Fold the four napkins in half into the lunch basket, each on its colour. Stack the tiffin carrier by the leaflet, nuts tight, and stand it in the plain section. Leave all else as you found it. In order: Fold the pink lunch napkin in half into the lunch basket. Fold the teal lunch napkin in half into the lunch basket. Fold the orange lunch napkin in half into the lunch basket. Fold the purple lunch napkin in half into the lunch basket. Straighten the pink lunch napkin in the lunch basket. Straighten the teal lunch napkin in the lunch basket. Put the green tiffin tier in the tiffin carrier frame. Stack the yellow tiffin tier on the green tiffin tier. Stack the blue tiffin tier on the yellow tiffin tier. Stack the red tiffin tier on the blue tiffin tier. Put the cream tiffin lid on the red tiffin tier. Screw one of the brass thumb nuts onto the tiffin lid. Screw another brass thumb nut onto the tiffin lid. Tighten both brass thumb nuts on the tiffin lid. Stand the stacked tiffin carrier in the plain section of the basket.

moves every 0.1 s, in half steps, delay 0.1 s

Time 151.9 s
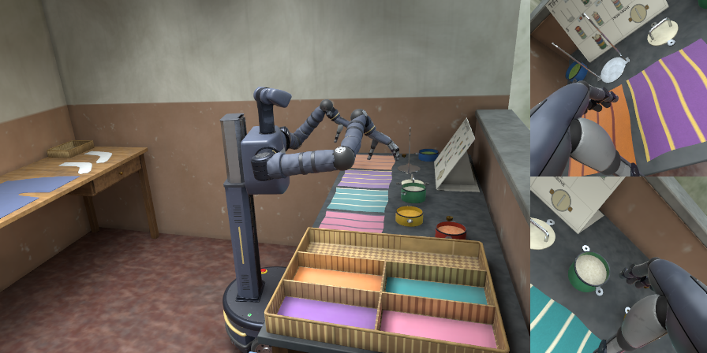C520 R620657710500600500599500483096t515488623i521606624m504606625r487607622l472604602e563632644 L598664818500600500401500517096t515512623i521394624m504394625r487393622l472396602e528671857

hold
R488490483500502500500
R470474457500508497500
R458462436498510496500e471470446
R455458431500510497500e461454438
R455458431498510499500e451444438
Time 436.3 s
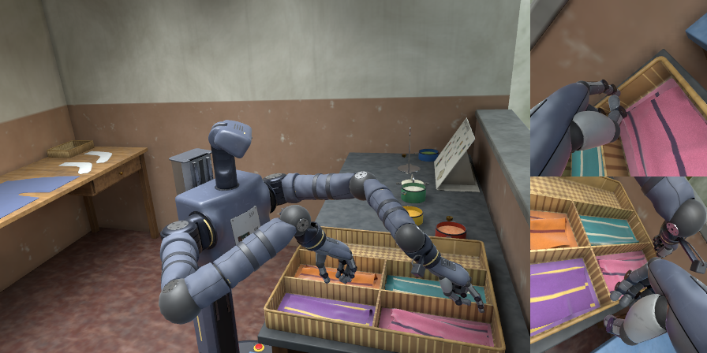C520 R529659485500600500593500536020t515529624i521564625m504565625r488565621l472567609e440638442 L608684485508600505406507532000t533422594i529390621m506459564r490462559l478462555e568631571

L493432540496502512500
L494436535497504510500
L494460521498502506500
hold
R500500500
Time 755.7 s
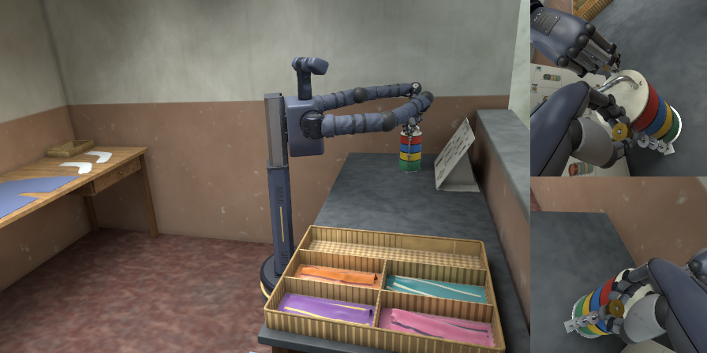C520 R678655797499600500477500597018t515530624i524562625m507564625r490540564l479539557e628620727 L692656829500600500525500597016t515470624i524440625m506437626r490457556l478458551e626612864

R501500498500566500500
R503500500500568500500m499493497r500500497e492484441
R503500500498568499500t501512497i498494498m499492497r500500497l500500498
R502500497498568499500t501513496i498493498l500500498
R502500497500568500500t501514496m500491497r500501497l500501498
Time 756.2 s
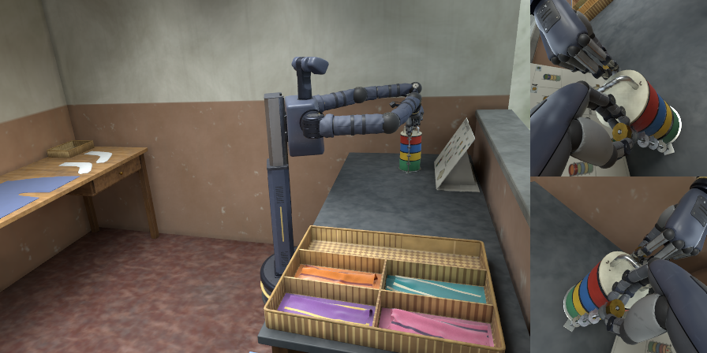C520 R678655797499600499537501593017t515531624i524562625m506564625r490540559l479539554e627618711 L692656829500600500525500597016t515470624i524440625m506437626r490457556l478458551e626612864

R504500498500568500500
R504500495498568499500i499492498l500501499
R504500495498570499500r499501499l500501499e500464513
R502500497497570500500e502466524
R502500497497568500500e503472532
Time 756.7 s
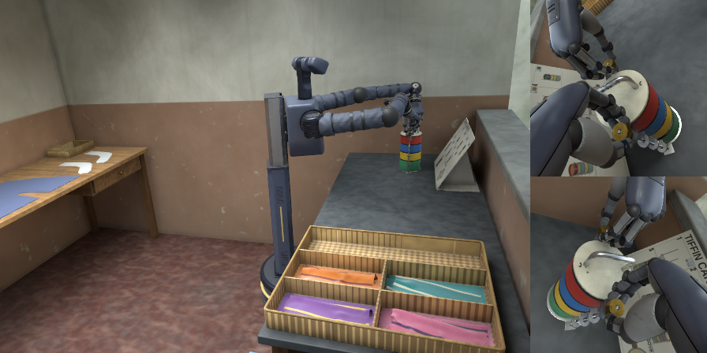C520 R678655798499600501585501553017t516531624i524562626m506564626r490541557l479541552e626610709 L692656829500600500525500597016t515470624i524440625m506437626r490457556l478458551e626612864

R504500495497568500500t500512496r500501499l500501499e504478541
R502502494497570500500e504480548
R501502496497570500500
R501502496496568499500
R499502494497568500500
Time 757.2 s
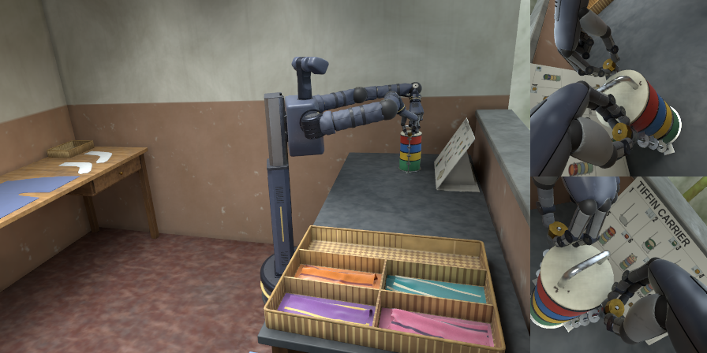C520 R678655798499600501600501494017t516531624i524562626m506564626r490542556l478542551e627604720 L692656829500600500525500597016t515470624i524440625m506437626r490457556l478458551e626612864

R499502494497570500500
R499502494496570502500e497498570
R499502494496554502500e495496556
R496502495497526500500
R496500495499508502500
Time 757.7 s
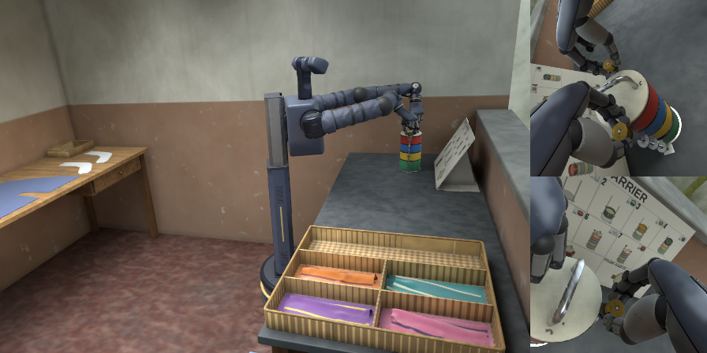C520 R679655798500600500582500443017t517530624i524561626m506563625r490542556l478542551e627604736 L692656829500600500525500597016t515470624i524440625m506437626r490457556l478458551e626611864

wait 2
Rt499507499i499497499m500496499
Rt500499500i500499500m500499500
Rt500499500i500502500m500501500
R498502496t500498500i500503500m500503500
Rt499497500i500504500m500504500
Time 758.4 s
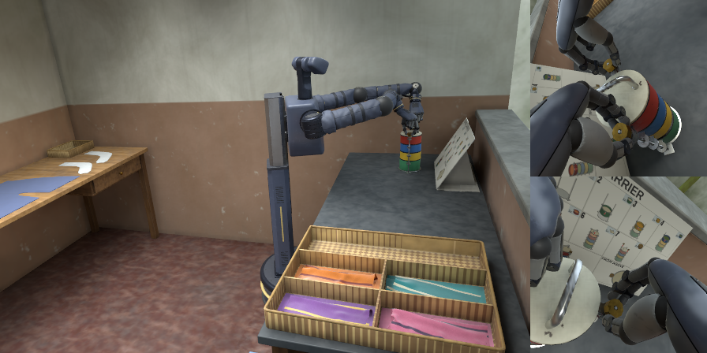C520 R678655797500600500581500441020t518528624i525563626m507564626r490542556l478542551e627604737 L692656829500600500525500597016t515470624i524440625m506437626r490457556l478458551e626612864

Rt499492500i500510500m500508500r500499502l500499501
Rt498488500i499511500m500510500r500497503l501497503
Rt498493500r500499506l500499504
Rr500499504l500499503
Rr500500503l500499506
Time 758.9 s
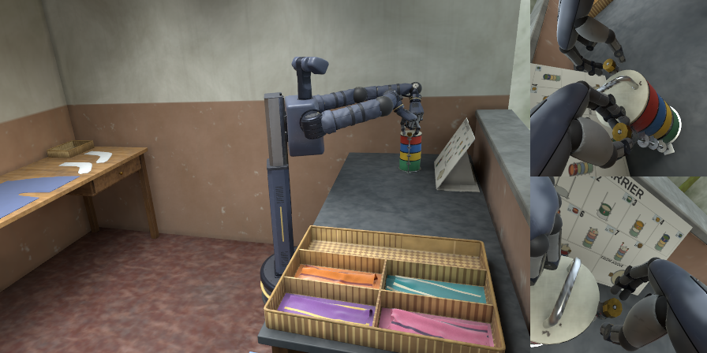C520 R678655797499600500581501441042t516518625i524575626m507575626r490540559l478540553e627604737 L692656829500600500525500597016t515470624i524440625m506437626r490457556l478458551e626612864

Rr500500502
Ri500499500r500500502
R500500500500484500500r500500502
R500500500500454500500r500500502
R501500498500432500500r500500502
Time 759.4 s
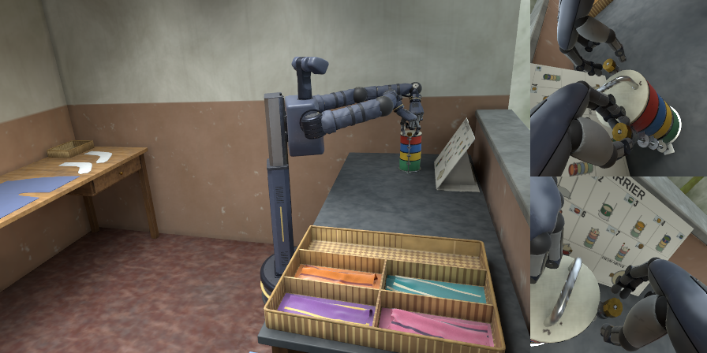C520 R678655797499600500584501445043t515518624i524575626m507576626r490540564l478539559e627604736 L692656829500600500525500597016t515470624i524440625m506437626r490457556l478458551e626612864

R501500498502426501500
R500500500502426501500e497504430
R500500500502424501500e495506434
R500498500502424501500e494512438
R502498501503426500500e495520446
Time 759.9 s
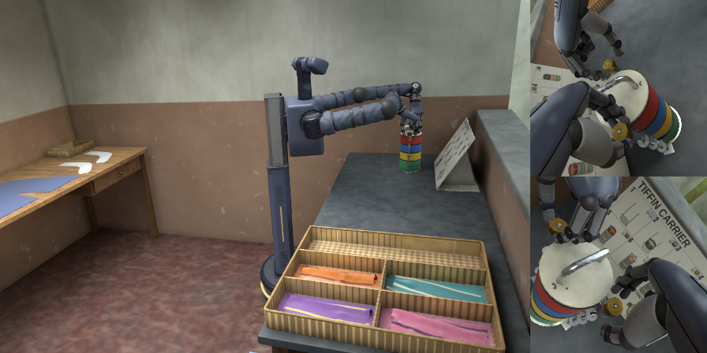C520 R678655797499600499600501509042t515518624i524575626m507576626r490540565l478539559e627605718 L692656829500600500525500597016t515470624i524440625m506437626r490457556l478458551e626612864

R502500501503426500500e495524456
R500502500502426501500e497528468
R500502500502426501500e498532479
R502500501503426500500
R502500501501424498500
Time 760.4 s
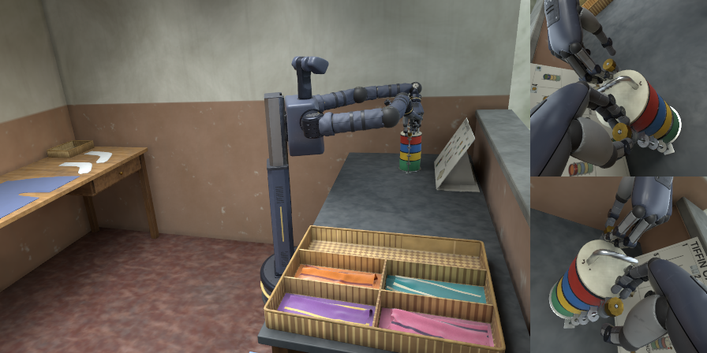C520 R678655797499600499571501570042t515518624i524575626m507576626r490540565l478539559e626611708 L692656829500600500525500597016t515470624i524440625m506437626r490457556l478458551e626611864

R503500500500424500500
R502500501500424500500
R499500502500424500500
R499500502500424500500
R502502501500424500500
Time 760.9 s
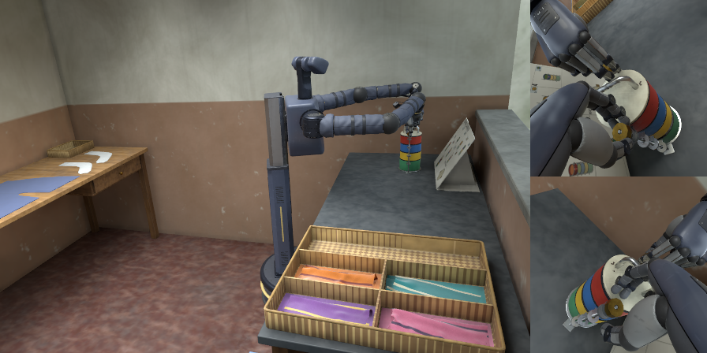C520 R678655797499600500509501600042t515518624i524575626m507576626r490540565l478539559e627619716 L692656829500600500525500597016t515470624i524440625m506437626r490457556l478458551e626611864

R502500501500442500500
R499500502500472500500
hold
hold
hold
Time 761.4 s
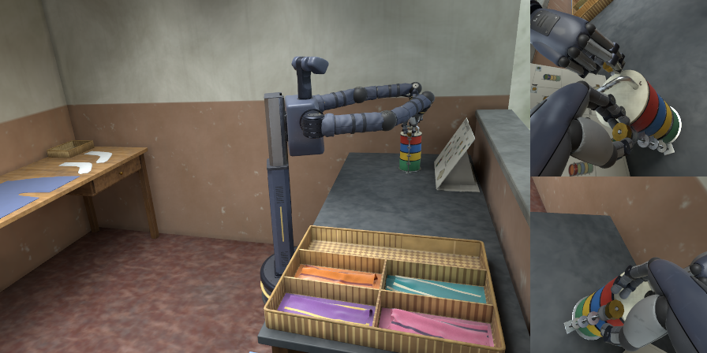C520 R678655797499600500469500595042t515518624i524575626m507576626r490540565l478539559e628619729 L692656829500600500525500597016t515470624i524440625m506437626r490457556l478458551e626611864

R503500500
hold
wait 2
Rt500505500i500493500m500494500
hold
Rt500505500i500493500m500494500
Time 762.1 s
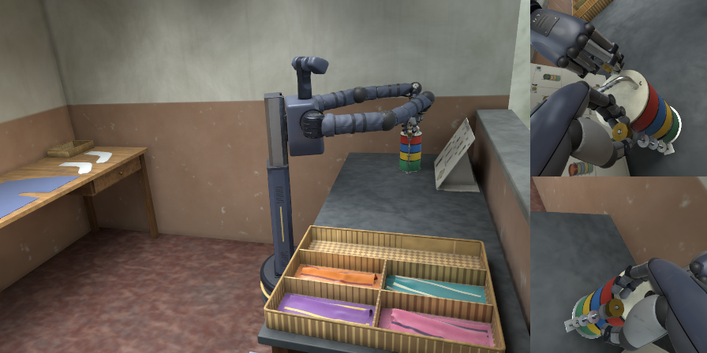C520 R678655797499600500469500595040t515519625i524574626m507575626r490540565l478539559e628619729 L692656829500600500525500597016t515470624i524440625m506437626r490457556l478458551e626611864

Rt500505500i500493500m500494500
Rt500504500i500493500m500494500
Rt500505500i500493500m500494500
R501500498t500505500i500498499m500494499
Rt500505500m500499499
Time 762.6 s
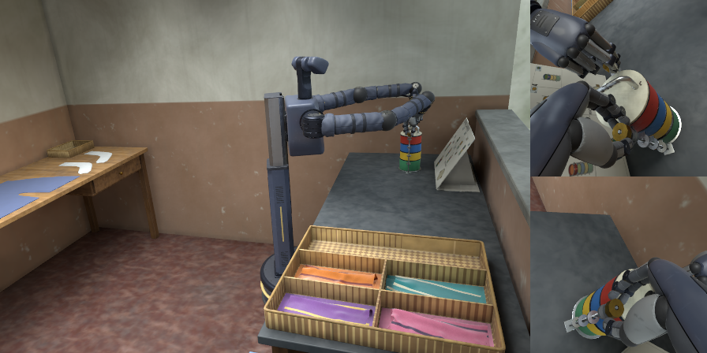C520 R678655797499600500469500595023t515526625i524564626m507565626r490540565l478539559e628619729 L692656829500600500525500597016t515470624i524440625m506437626r490457556l478458551e626611864

Rt500502500
Rt500505498i499493498m499495498
Rt500509497i499489498m499491497r500501498l501501498
Rt501513496i498487497m499489496r500500497l501501497
R501500498500514500500i498489497m500491497
R501500498500542500500r500500497l501500498e499500442
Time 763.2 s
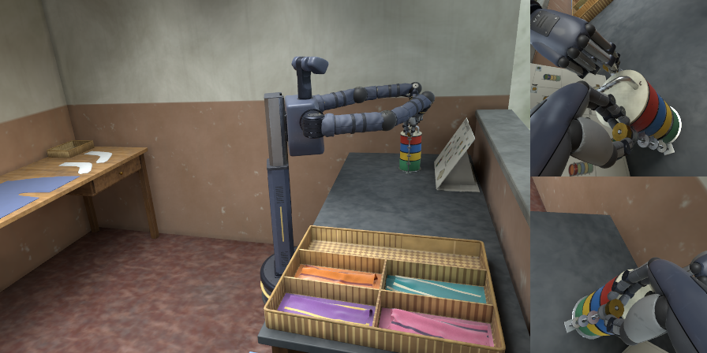C520 R678655797499600500470500595018t515529624i524562626m506563625r490540563l479540557e628619729 L692656829500600500525500597016t515470624i524440625m506437626r490457556l478458551e626611864

R502500497500562500500r500500497l500500498
R502500497500568500500l500500498
R502500497500568500500r500500497l500500498
R502500497498568499500
R502502497498570499500t502513496r500501497l500501498
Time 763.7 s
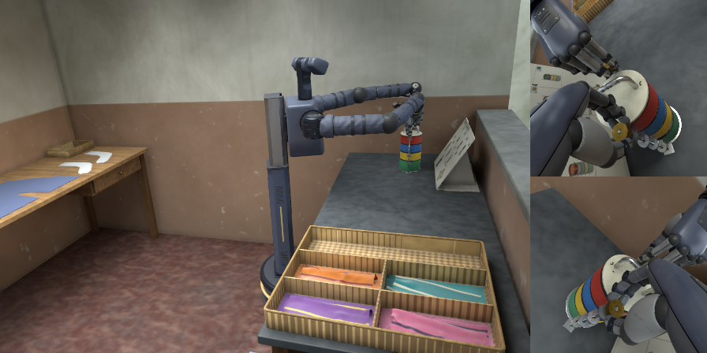C520 R678655797499600500525501597018t515530624i524561626m506563626r490540559l479540554e627618714 L692656829500600500525500597016t515470624i524440625m506437626r490457556l478458551e626612864

R502502497500570500500e492462474
R501500496500568500500
R501500496498568499500r500501499l500501498
R502502494498570499500
R502500494498570499500
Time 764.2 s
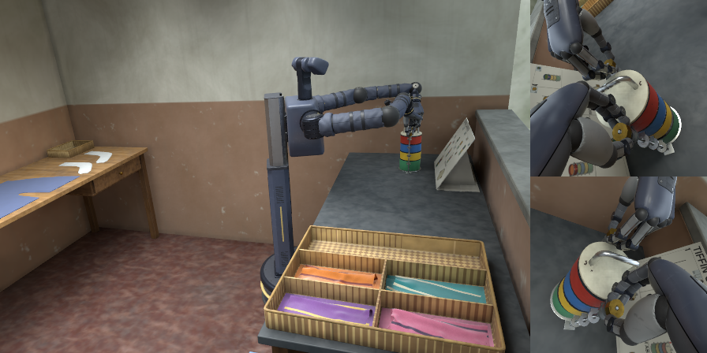C520 R678655798499600500577501564017t515530624i524561626m507563626r490541557l478541552e626610709 L692656829500600500525500597016t515470624i524440625m506437626r490457556l478458551e626612864

R501500496500570500500r499501499
R501500496499570502500e503472540
R501500496497568500500
R499500494497568500500
R499500494498570499500
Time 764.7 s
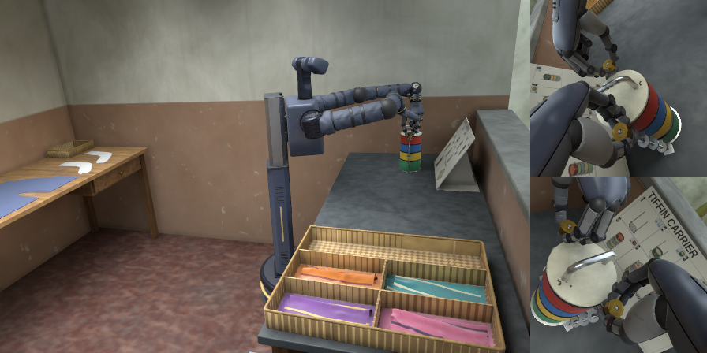C520 R678655798499600500600501507017t516530624i524562626m507563626r490542556l478541551e626603718 L692656829500600500525500597016t515470624i524440625m506437626r490457556l478458551e626612864

R499500494497570500500
R499500494497570500500e499492567
R499500494497570500500e499508567
R499500494497554500500e500522550
R498500496497528500500
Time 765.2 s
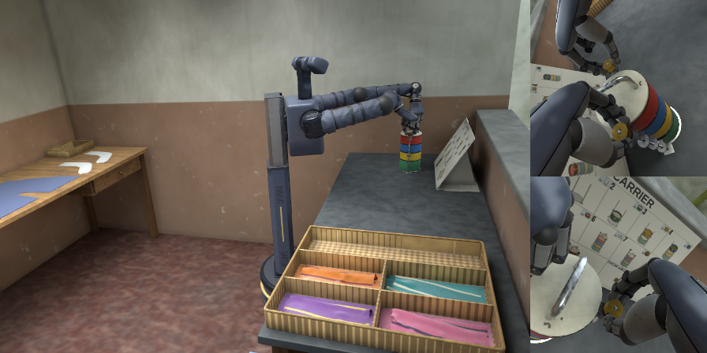C520 R679655798499600500585501447018t517529624i524561626m506562625r490542556l478541551e627603734 L692656829500600500525500597016t515470624i524440625m506437626r490457556l478458551e626611864

hold
Rt499514496r500501500
R498500496500500500500
hold
hold
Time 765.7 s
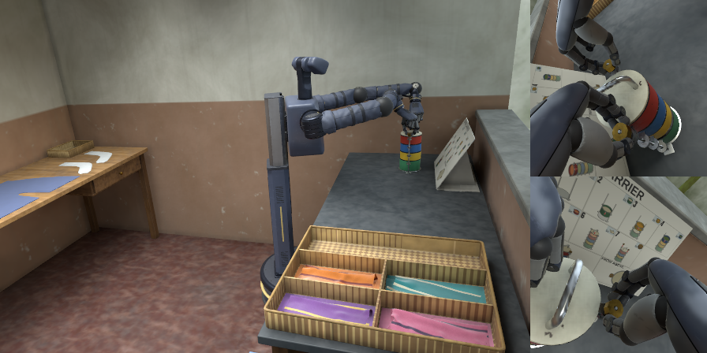C520 R679655797500600500581500442018t517529624i524561626m506562625r490543556l478541551e627605738 L692656829500600500525500597016t515470624i524440625m506437626r490457556l478458551e626612864

Rt499507499i499496499m500497499
Rt500501500i500499500m500499500
Rt500499500i500502500m500502500
R498500496t500498500i500503500m500503500
Rt499497500i500504500m500504500
Rt499493500i500510500m500509500r500499502l500499501
Rt499490500i499511500m500510500r500500504l501498505
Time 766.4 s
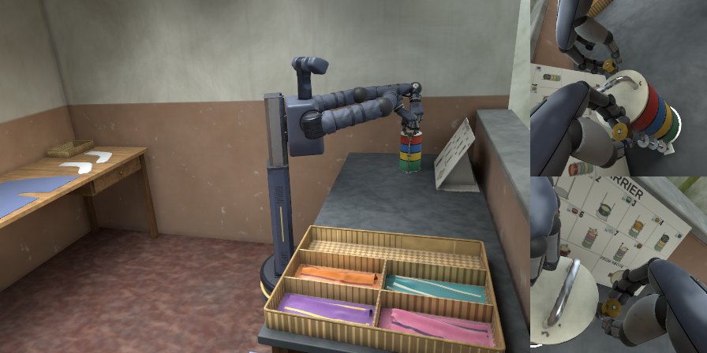C520 R678655797499600500581500441025t517525625i525566626m507566626r490543556l478541551e627605737 L692656829500600500525500597016t515470624i524440625m506437626r490457556l478458551e626612864

Rt499494500r500499504l500499504
Rr500497504l500499503
Rt499500500r500498504l500499504 Lt499483494i497509497
Rr500498504l501499504
Rr500500502l501500504
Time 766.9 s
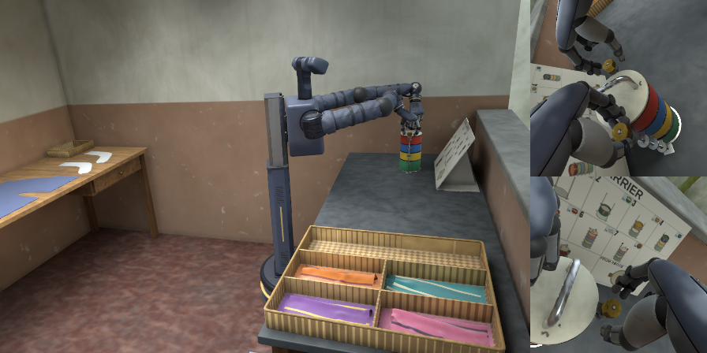C520 R678655797499600500581500441042t515518625i524576626m507575626r490540563l478539557e627605737 L692656829500600500525500597016t515470624i524440625m506437626r490457556l478458551e626612864

R502502501500484500500r500500502
R502502501500454500500 L502500501
R501500498500432500500r500500502
R501500498502426501500
R500500500502426501500e497504430
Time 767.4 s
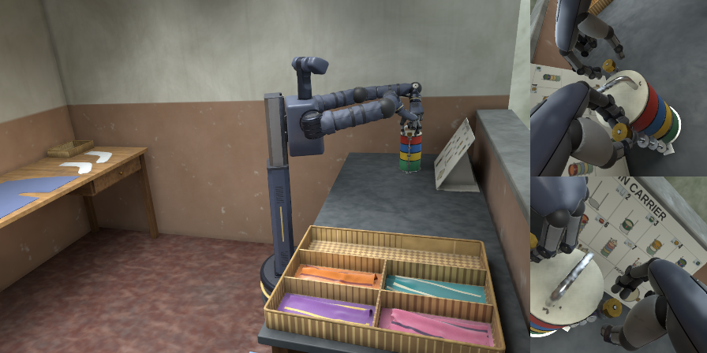C520 R678655797499600499597500474042t515518625i524576626m507575626r490540566l479539560e627605729 L692656829500600500525500597016t515470624i523440625m506437626r490457556l478458551e626612864

R500500500502424501500e495506434
R500500500502424501500e495514441
R503500500502426501500e494520448
R502500501502426501500e495524456
R502500501502426501500e497526468
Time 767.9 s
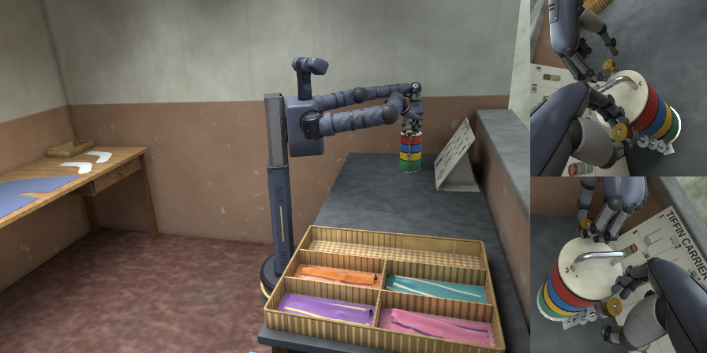C520 R679655797499600499591501542042t515518625i524576626m507575626r490540566l479539560e626608713 L692656829500600500525500597016t515470624i523440625m506437626r490457556l478458551e626612864

R500502500503426500500e498530479
R501502498503426500500
R503500500500424500500
R502500501500424500500
R499500502502424501500
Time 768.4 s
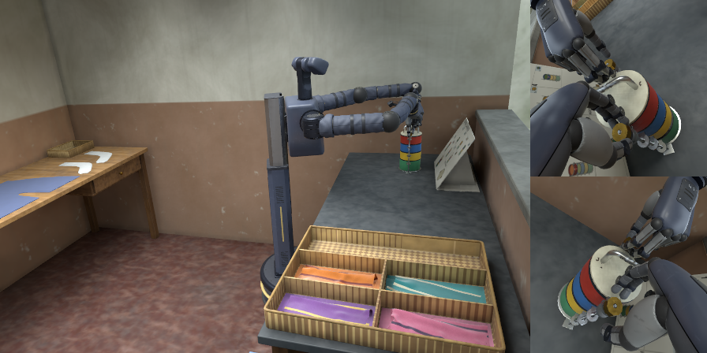C520 R679655797499600499543501591042t515518625i524576626m507575626r490540566l479539560e626616709 L692656829500600500525500597016t515470624i523440625m506437626r490457556l478458551e626612864

R500500500502424501500
R500500500500424500500
R500502503500426500500
R500500503501442498500
R500500503501470498500
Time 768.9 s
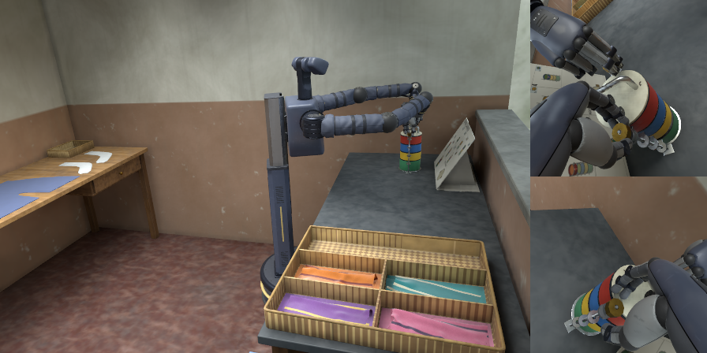C520 R678655797498600500476500597042t515518625i524576626m507575626r490540566l479539560e628620724 L692656829500600500525500597016t515470624i523440625m506437626r490457556l478458551e626612864

R501500498498492499500
hold
hold
Rt500506500i500493500m500494500
hold
Ri500493500m500494500
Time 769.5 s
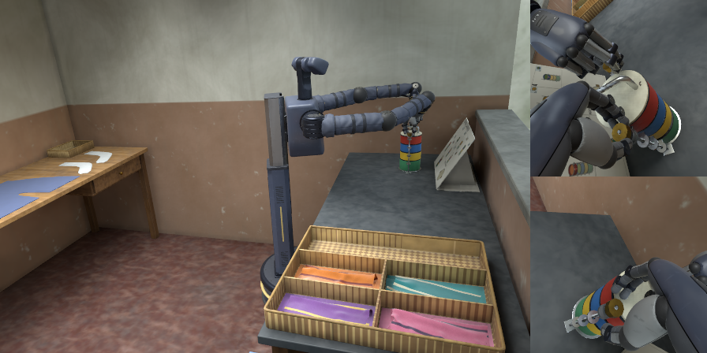C520 R679655797499600500469500595040t515519625i524574626m507574626r490540566l479539560e628619729 L692656829500600500525500597016t515470624i523440625m506437626r490457556l478458551e626612864

Rt500505500i500492500m500494500
Rt500504500i500493500m500494500
Rt500505500i500492500m500494500
Rt500505500i500497499m500499500
Rt500505500m500500499
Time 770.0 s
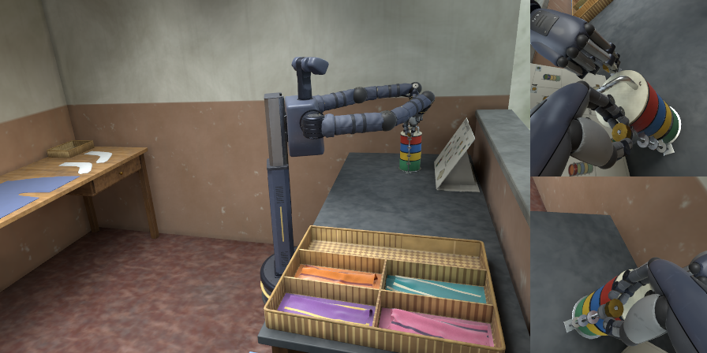C520 R678655797499600500469500595022t515527625i524564627m507565626r490540566l479539560e628619729 L692656829500600500525500597016t515470624i523440625m506437626r490457556l478458551e626612864

Rt500503499i499494498m500497498
Rt500507498i499491498m499493498r500501498l500500498
Rt501512496i498488497m499490497r500500497
Rt501514496i498488497l501500497
R501500498500516500500r500500497e501496476
R501500498500542500500r500500497l501501497e499500442
